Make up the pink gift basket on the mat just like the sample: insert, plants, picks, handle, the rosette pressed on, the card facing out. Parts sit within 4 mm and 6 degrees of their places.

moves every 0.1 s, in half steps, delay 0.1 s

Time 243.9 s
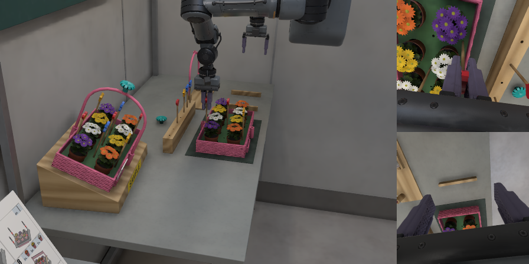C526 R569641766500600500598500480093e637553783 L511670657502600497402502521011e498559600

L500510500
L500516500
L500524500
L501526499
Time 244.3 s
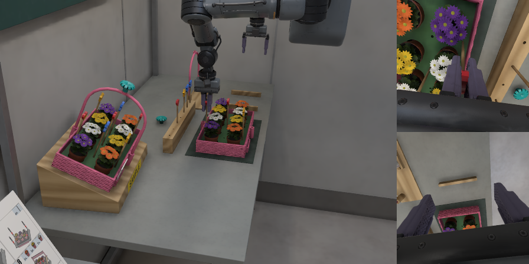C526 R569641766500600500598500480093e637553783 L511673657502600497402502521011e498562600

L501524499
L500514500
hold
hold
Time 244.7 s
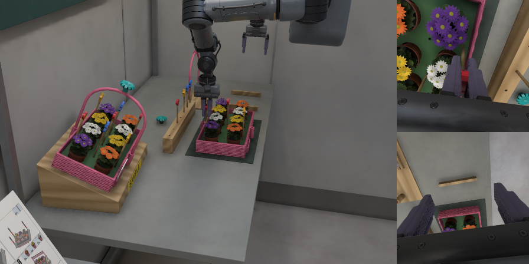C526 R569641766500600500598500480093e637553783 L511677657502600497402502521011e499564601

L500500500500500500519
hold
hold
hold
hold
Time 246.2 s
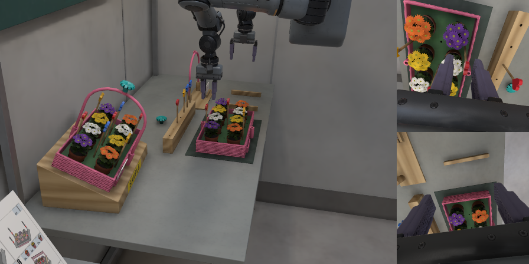C526 R548645744500600500598500480093e602556788 L512652644501600497402502520030e497545585

R431518418500500500460e372506480 L512482395
R431516421e371486469 L514488393
R429514424499500501460e379484457 L509488395500500500500
R429512424500500500469e387490451 L511490393
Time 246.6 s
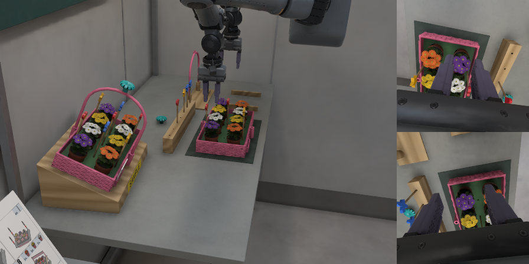C526 R533649727500600500598500480052e573555782 L514648621501600498402502520030e500541561

R430516422 L511492393501500501500
R430516422e401492434 L511492393e562522364
R430514422e409492431 L509488392e576528369
R429514424e420506427 L509490392500500500500e589516381
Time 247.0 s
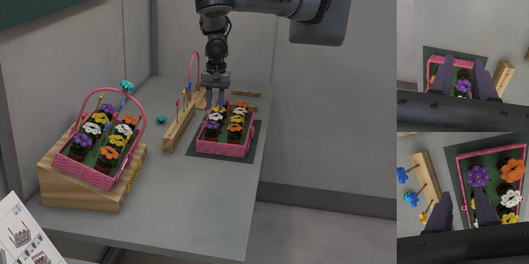C526 R517652710500600500598500480035e551554767 L516646597500600499402501520030e513544533

R431514421e430514425 L511492393e603510388
R431514421e436512422 L511490393e614520399
R429516424e440516418 L511490393500500500500e629530404
R427516423e448514412 L511490396e638542420
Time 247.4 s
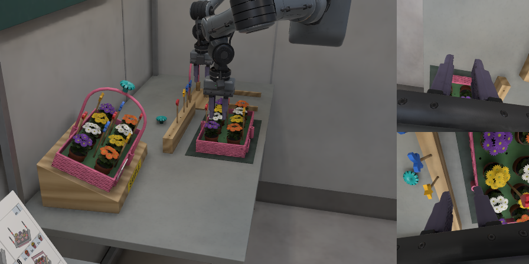C526 R501656692501600500598499480035e535557749 L518644573501600499402501521030e539548509

R430516422e454514412 L511492396501500501500e642550440
R431516424e461514410 L512492395e637542457
R434518427e466516407 L512492398e621524475
R445522439e478516420 L510492412e589502489
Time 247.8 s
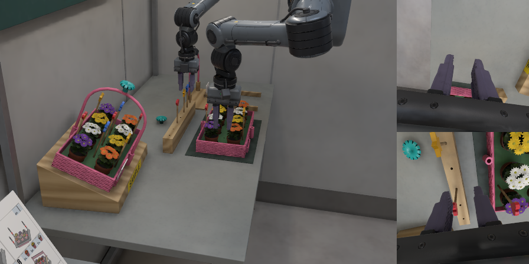C526 R486659676501600500598499480035e526560728 L521642551500600501402500521030e569557499

R461522456 L504492433e561494493
R478514480 L503496464e530492497
hold
hold
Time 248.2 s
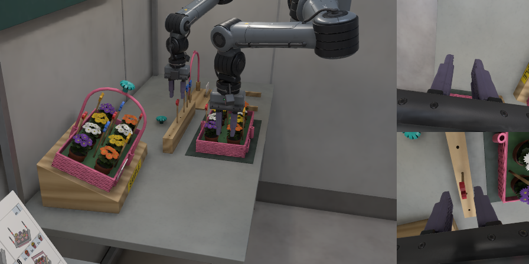C526 R480663670501600500598500480035e524563719 L522641541500600500402500521030e577555498

L499500501
hold
hold
hold
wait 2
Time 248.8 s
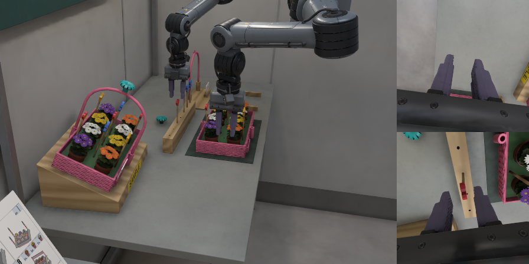C526 R480663670500600500598500480035e524563720 L522641541500600500402500521030e577555498

R501532501499502501500
R501564501
R503572500
R500558497
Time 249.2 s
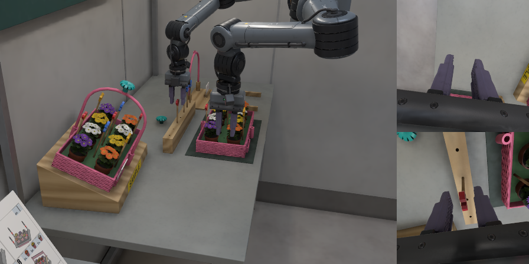C526 R481673670500600500598500479035e525569718 L522641541500600500402500521030e577555498

R500534500
hold
hold
R499498501500500500465
hold
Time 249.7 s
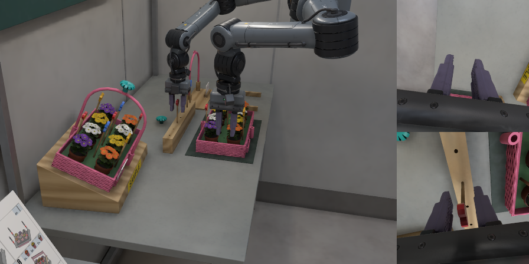C526 R481678670500600500598500479035e525572716 L521641541500600500402500521030e577555498

R500500500
hold
hold
hold
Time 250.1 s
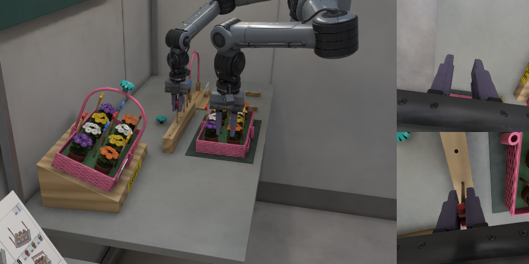C526 R481678670500600500598500479012e525572716 L522641541500600500402500521030e577555498

R500496500
R500472500
R500446500
R499426501
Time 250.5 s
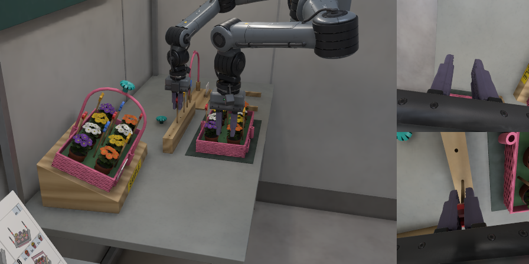C526 R481672670500600500598500479011e525569718 L522641541500600500402500521030e577555498

R500424500e497452521
R500452500e496464507
R500484500e500490503
hold
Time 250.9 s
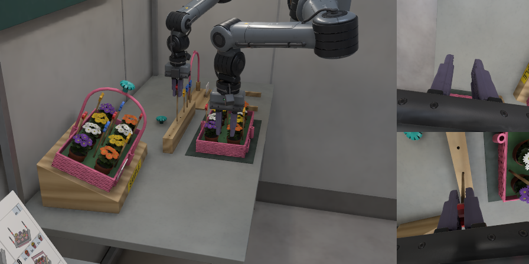C526 R481661670500600500598500479011e524562721 L521641541500600500402500521030e577555498

hold
R513486504
R529474507
R534476510
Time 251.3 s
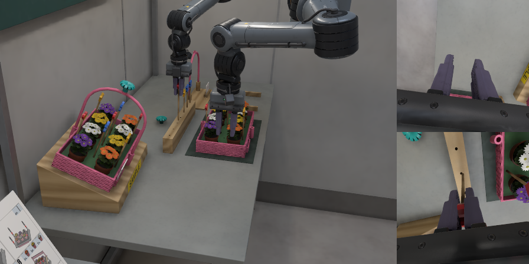C526 R484658671499600500598500479011e525561725 L521641541500600500402500521030e577556498

R533484511
R520492505
R507498501
hold
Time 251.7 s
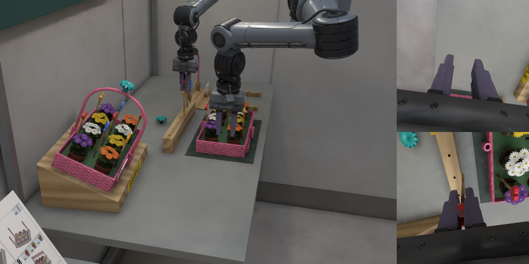C526 R488656672500600500598500479011e526560729 L522641541500600500402500521030e577556498

hold
B499499500
B494492500
B485480500
B476468500
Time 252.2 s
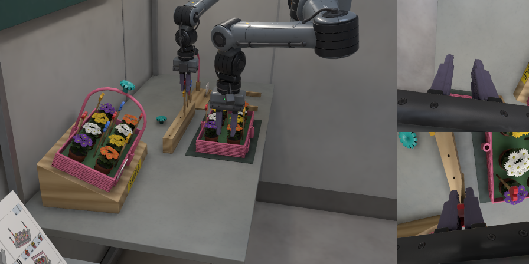C526 R490656673500600500598500479011e530560732 L523640543500600500402500521030e580556501

B472462501
B473464501
B479472500
B489485500
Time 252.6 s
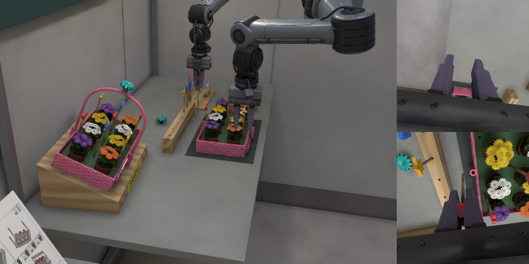C526 R505656687500600500598500479011e544560744 L539641556500600500402500521030e595556514

hold
hold
hold
hold
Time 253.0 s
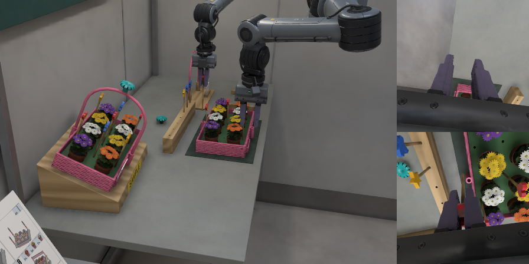C526 R507656688500600500598500479011e545560745 L540641557500600500402500521030e596556514

hold
hold
hold
R510472501e502480510
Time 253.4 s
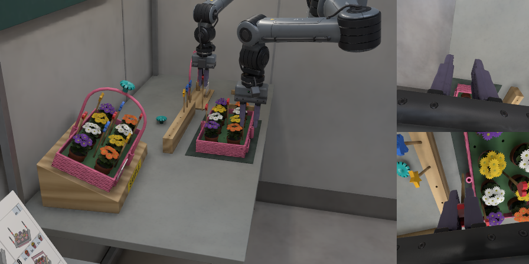C526 R507656688500600500598500479011e545560745 L540641558500600500402500521030e596556514

R523446502e502444515
R548442503e507428522
R577456505499500499500e514448538
R595474506e516462536
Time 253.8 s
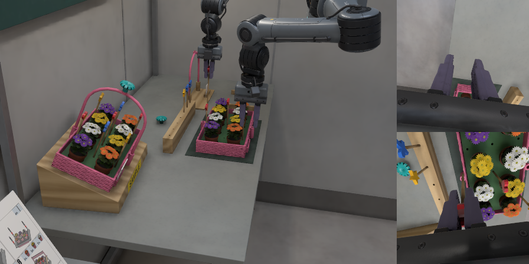C526 R518645689499600499598501479011e546548751 L540641558500600500402500521030e596556515

R598488505498500496500e514468526
R598500505e512484525
R599506507497500497500e514506529
R595518506497500497500e509518522
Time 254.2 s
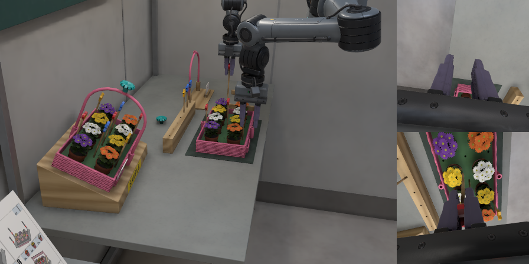C526 R539644690501600498598499479011e550544757 L540641558500600500402500521030e596556515

R588536505e503530511
R571558502e497546500
R551572503499500499500e501568501
R527568500e503564500
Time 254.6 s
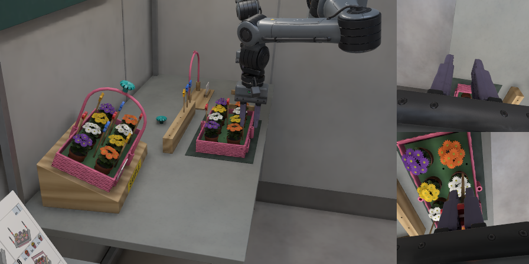C526 R555655691502600497598498479011e550554759 L540641558500600500402500521030e596556515

R513558501e503550497
R503532500
hold
hold
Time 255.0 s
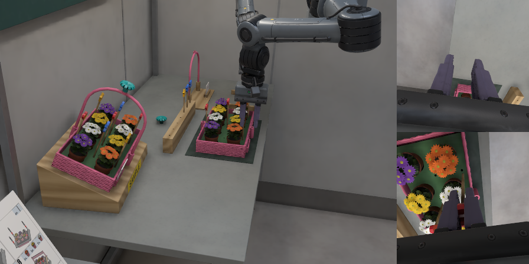C526 R557663691502600497598497479011e550561758 L540641558500600500402500521030e596556515

hold
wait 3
R499500499
R497500497
hold
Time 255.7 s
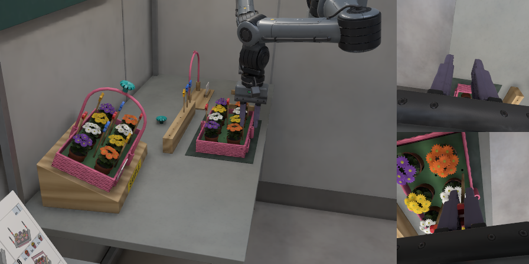C526 R556663691502600497598498479011e550561758 L540641558500600500402500521030e596556515

hold
hold
R501514501
R502528504
R502528504
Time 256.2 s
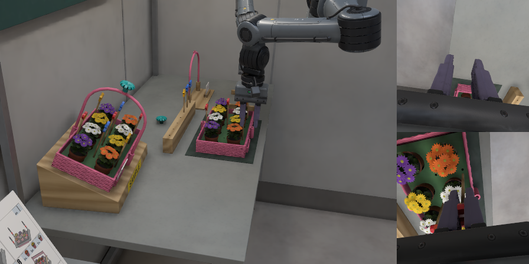C526 R557665691502600497598497479011e550563758 L540641558500600500402500521030e596556515

R500522503
R500516500
R500510500
R500508500
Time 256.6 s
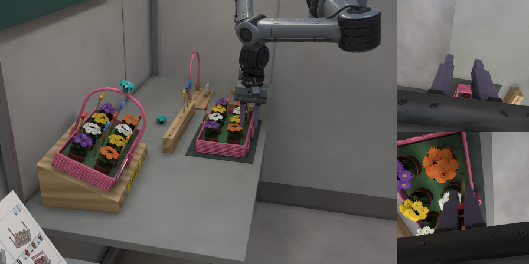C526 R557670691502600497598497479011e551566758 L540641558500600500402500521030e596556515

R500512500
R500518500
R501524499
R501526499
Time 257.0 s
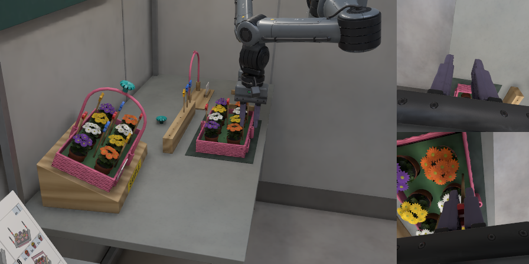C526 R557673691502600497598497479011e551568758 L540641558500600500402500521030e596556515

R500524500
R500514500
hold
hold
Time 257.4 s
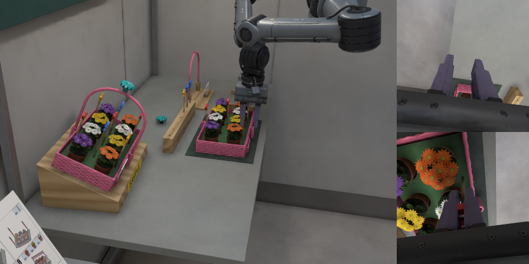C526 R557677691502600497598497479011e551571757 L540641558500600500402500521030e596556515

R500500500500500500519
hold
hold
hold
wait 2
